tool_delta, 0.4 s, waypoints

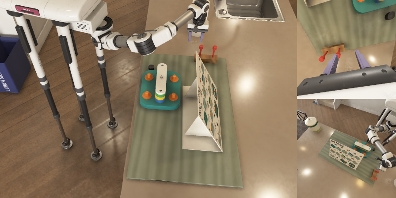R 276 1029 1337, 0 100 5, -100 -1 8, 53. Base. Camera 1226, 1 76 65, 100 -1 0

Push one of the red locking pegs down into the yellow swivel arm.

R465454527502506499494 B500500500
